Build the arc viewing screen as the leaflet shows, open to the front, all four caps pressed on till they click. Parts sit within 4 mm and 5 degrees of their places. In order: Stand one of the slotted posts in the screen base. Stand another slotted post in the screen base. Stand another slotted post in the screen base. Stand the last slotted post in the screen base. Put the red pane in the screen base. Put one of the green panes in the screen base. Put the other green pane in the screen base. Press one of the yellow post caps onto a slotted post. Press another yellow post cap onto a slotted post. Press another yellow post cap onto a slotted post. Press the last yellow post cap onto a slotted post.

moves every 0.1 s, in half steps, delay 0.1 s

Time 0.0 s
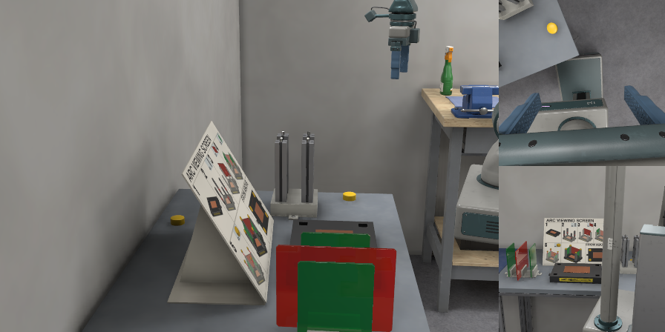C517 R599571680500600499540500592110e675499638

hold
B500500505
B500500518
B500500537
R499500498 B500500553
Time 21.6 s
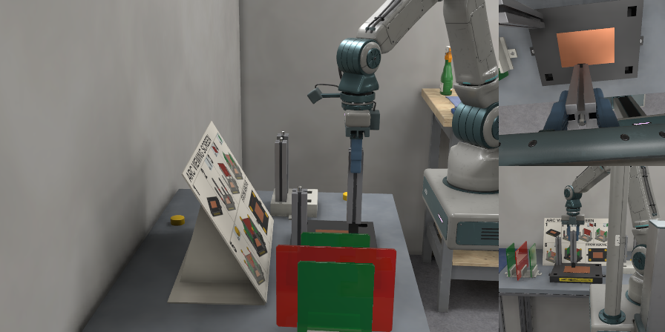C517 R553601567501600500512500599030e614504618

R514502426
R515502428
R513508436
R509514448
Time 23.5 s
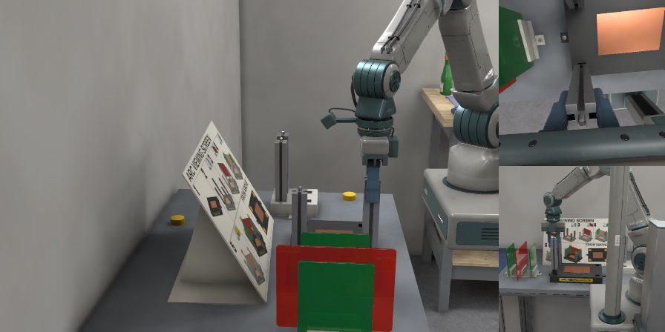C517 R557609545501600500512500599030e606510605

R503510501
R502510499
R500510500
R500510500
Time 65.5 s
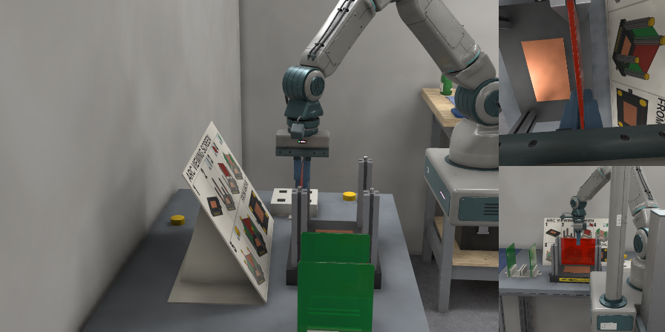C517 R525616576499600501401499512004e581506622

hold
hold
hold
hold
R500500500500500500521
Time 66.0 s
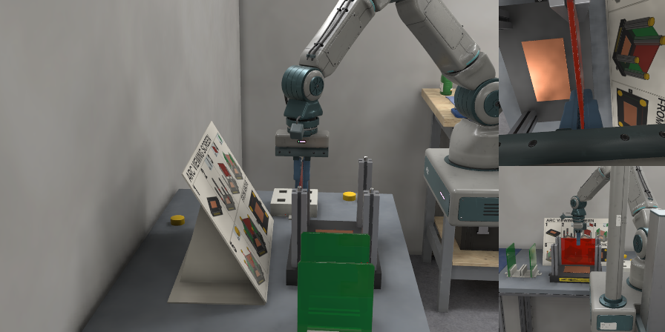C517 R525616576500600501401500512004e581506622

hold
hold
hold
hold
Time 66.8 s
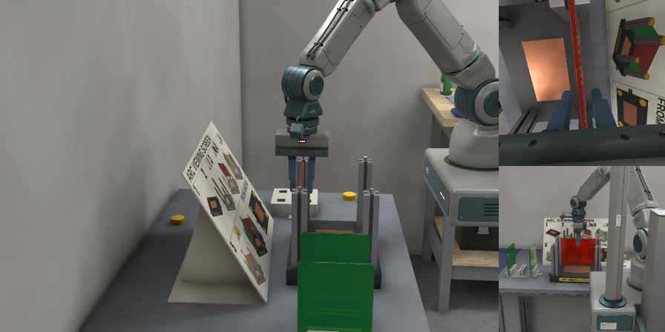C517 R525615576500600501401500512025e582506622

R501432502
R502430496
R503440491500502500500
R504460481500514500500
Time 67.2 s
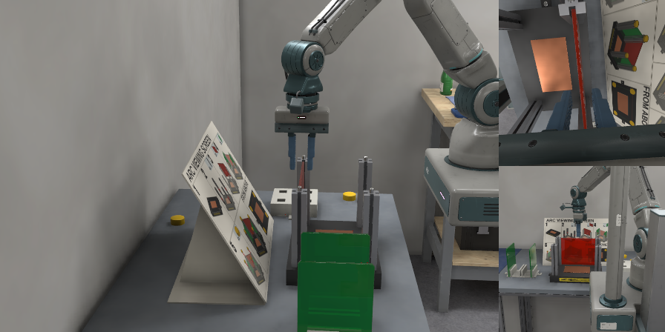C517 R525601576500600501401500512025e587501624

R506478470500526500500
R507492460500532500500
R508498454499534498500
R510502453499534498500
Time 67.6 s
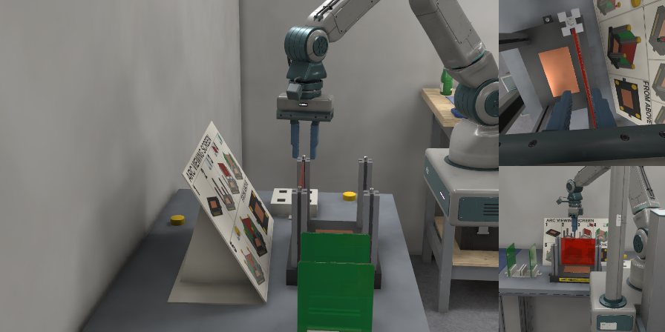C517 R526595570500600501404499528025e589501621

R508504454500534500500
R510504453500534500500
R510502453500534500500
R510502453500532500500
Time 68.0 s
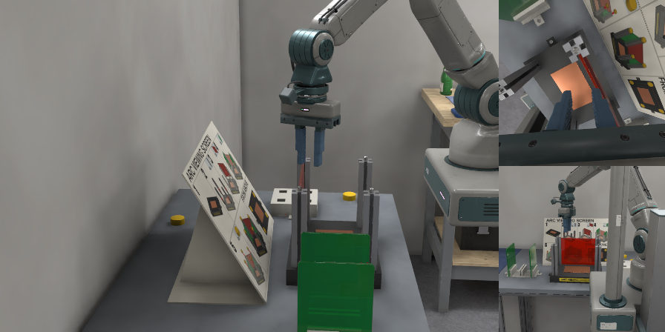C517 R528596560500600500414500552025e588503614

R509502451500532500500
R510502453500534500500
R509502456500534500500
R508498454498534501500
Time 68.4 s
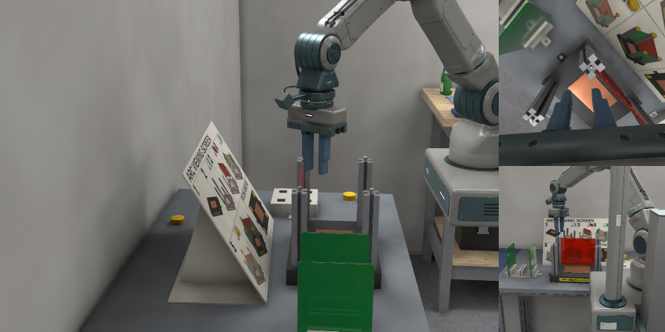C517 R530597550501600501430500572025e588505607

R508498454498534501500
R508502454500532500500
R506504455500532500500
R506502455500534500500
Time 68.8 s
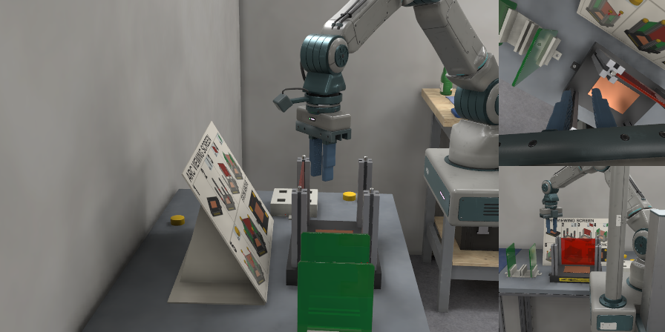C517 R532597540501600500451500587025e588508600

R507500457500534500500
R509500456500534500500
R509502456500534500500
R506504455498534501500
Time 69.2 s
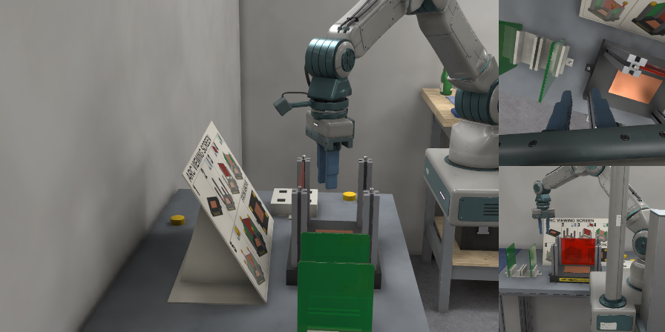C517 R534597530501600500475500597025e589512593

R505506456498532501500
R506508458500532500500
R505512461500532500500
R503526469500522500500
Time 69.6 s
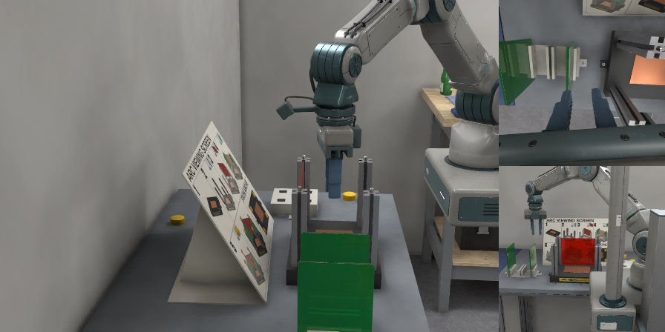C517 R535598520501600500500500600025e589517585

R503542479500512500500
R501558490
R501568497
R502572499
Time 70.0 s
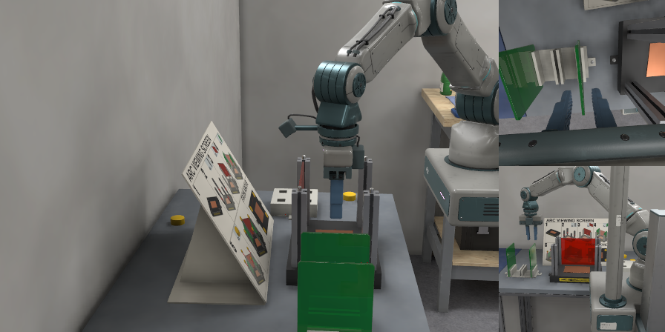C517 R536607515501600500512500599025e588523580

R502570499
R500556500
R499538503
R499516503
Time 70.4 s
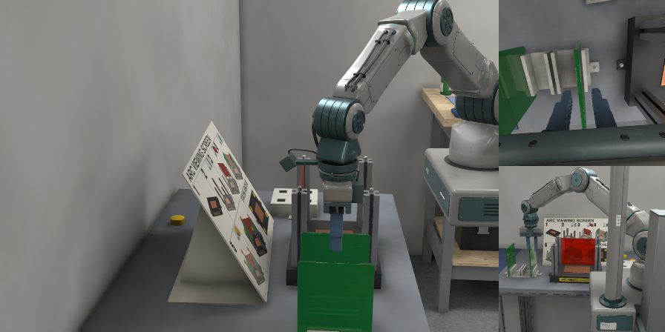C517 R536622515501600500511500599025e586528578

hold
hold
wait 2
R502500499500500500492
R502500499500500500474
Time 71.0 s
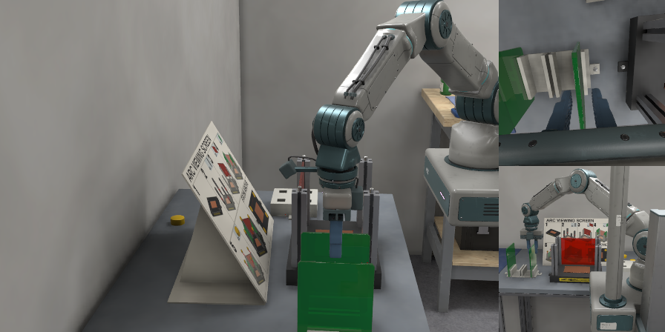C517 R536624515501600500511500599025e586529577

hold
hold
hold
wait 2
R500484500
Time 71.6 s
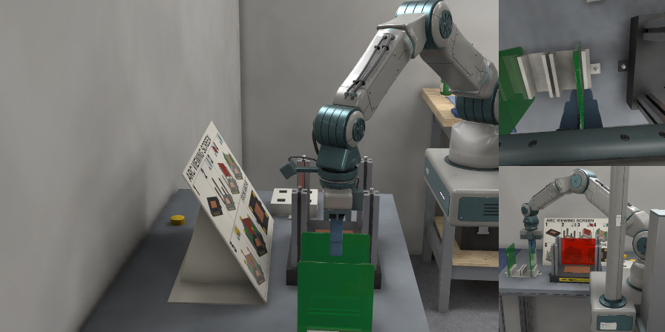C517 R536624515501600500511500599004e586529577

R500468500
R500450500
R503436501
R503430501
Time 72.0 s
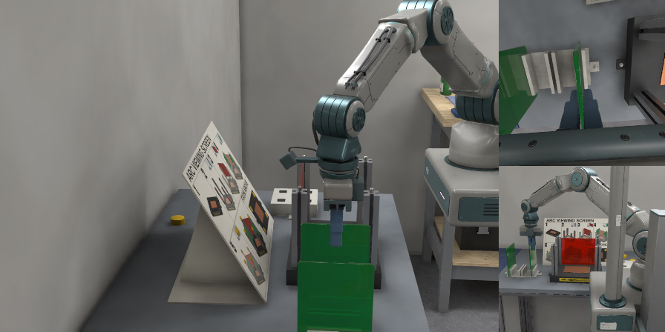C517 R536618515500600500511500599004e587526578

R501430502
R502434506
R502436511
R503436515
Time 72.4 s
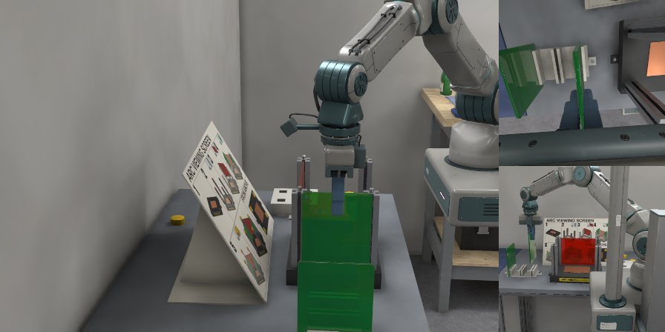C517 R536603515501600500511500599004e589521581

R502436518
R500438519
R499438517
R500436519
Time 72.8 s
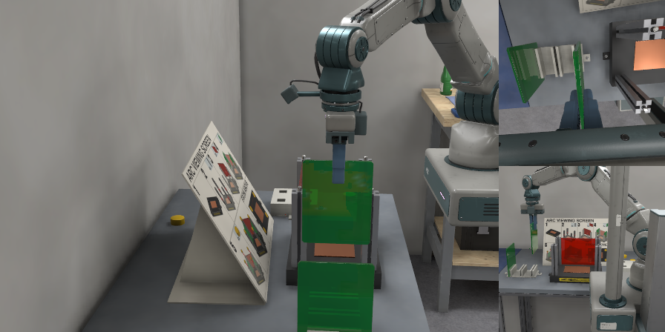C517 R537589519501600500511500599004e592515585

R503436522
R503436522
R502438521
R503450529
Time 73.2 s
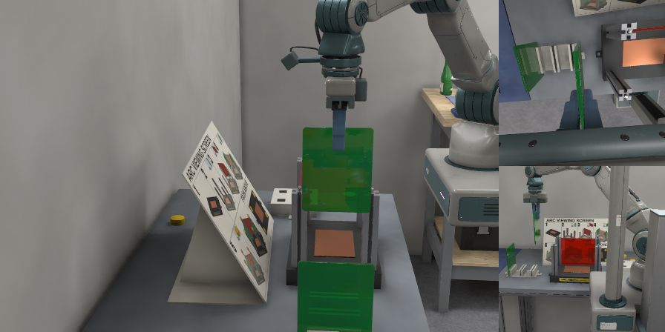C517 R537575523501600500511500599004e594511589

R505462540
R508476555
R506488563
R504498564
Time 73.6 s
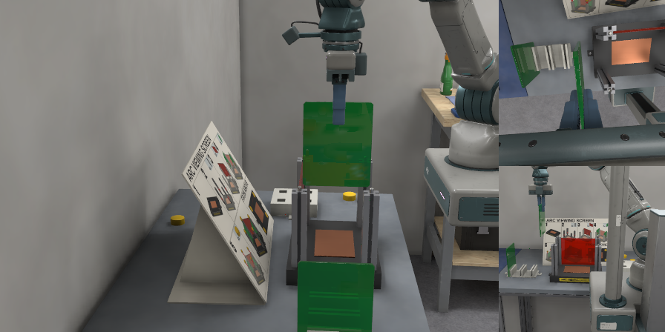C517 R538567531500600500511500599004e598504596

R505504562
R505514552
R504522538
R503526519500500500500
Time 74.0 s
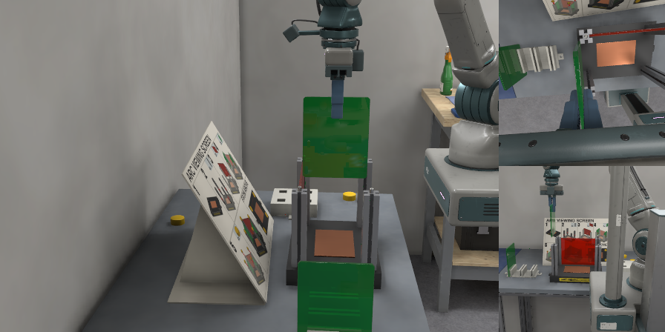C517 R539568544500600500511500599004e602498604

R502522506
R500512500
hold
R501500502
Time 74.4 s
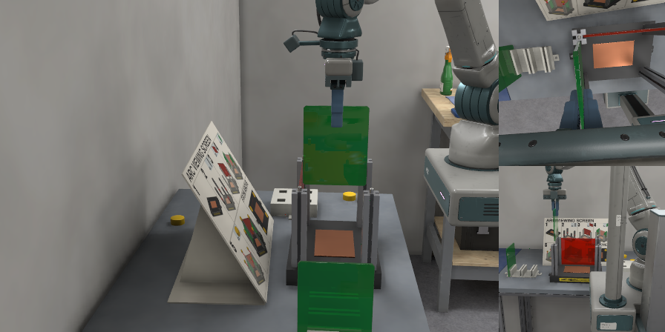C517 R539573547500600500511500599004e603497606

hold
hold
R500502500
R501506502
R503510501
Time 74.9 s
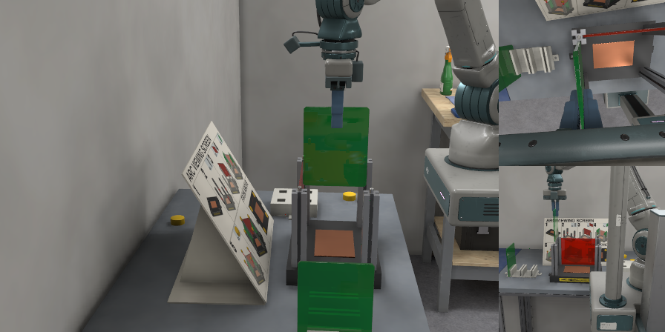C517 R539573547501600500511500599004e603497606

R503510501
R503512501
R501510502
R500510500
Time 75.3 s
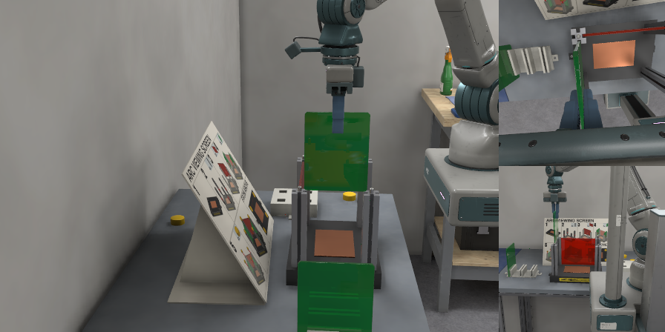C517 R540576547501600500511500599004e603497605

R499508498
R499512498
R500500500
hold
